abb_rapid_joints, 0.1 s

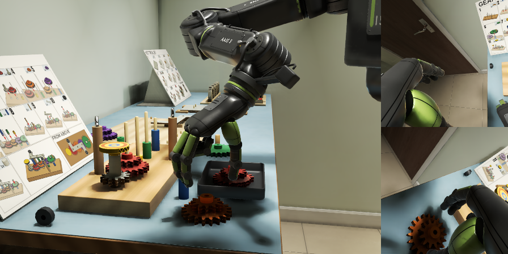R joints 70 35 -100 125 27 -87 99, 408 -86 894, 1 0 -100, 100 -5 1, 66, tips 15 6 124, 24 87 125, 6 87 125, -10 40 66, -21 39 60. L joints 107 5 -62 95 71 -116 81, 424 -44 1273, 0 0 -100, -100 0 0, 96, tips 15 12 123, 21 -106 124, 4 -106 125, -13 -107 122, -28 -104 102. Torso joints 473. Base. Camera 665 493 1108, -35 -91 -20, -93 36 0
T_ROB_R: MoveAbsJ [70.4,35.1,-99.7,124.7,27.3,-87.3,98.9], vmax, fine, tool0;
T_ROB_R: g_MoveTo 66.4;
T_ROB_R: Set_thumb [14.6,5.9,124.3];
T_ROB_R: Set_index [23.9,87.2,125.4];
T_ROB_R: Set_middle [5.8,87.2,125.0];
T_ROB_R: Set_ring [-9.9,40.0,66.3];
T_ROB_R: Set_little [-21.1,38.8,59.7];
T_ROB_L: MoveAbsJ [107.3,5.2,-62.4,95.1,70.7,-116.0,80.5], vmax, fine, tool0;
T_ROB_L: g_MoveTo 96.0;
T_ROB_L: Set_thumb [15.0,12.0,123.1];
T_ROB_L: Set_index [21.1,-105.6,124.2];
T_ROB_L: Set_middle [4.0,-106.2,125.3];
T_ROB_L: Set_ring [-12.6,-106.9,121.5];
T_ROB_L: Set_little [-28.1,-104.4,102.2];
Set_torso [472.7];
Set_base [0.0,0.0,0.0];

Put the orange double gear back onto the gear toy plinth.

T_ROB_R: MoveAbsJ [69.3,35.1,-100.0,123.8,26.5,-86.5,99.1], vmax, fine, tool0;
T_ROB_R: g_MoveTo 66.6;
T_ROB_R: Set_thumb [14.6,5.4,124.3];
T_ROB_R: Set_index [23.8,87.7,125.4];
T_ROB_R: Set_middle [5.8,88.0,125.0];
T_ROB_R: Set_ring [-9.9,40.1,65.9];
T_ROB_R: Set_little [-20.8,38.7,59.8];
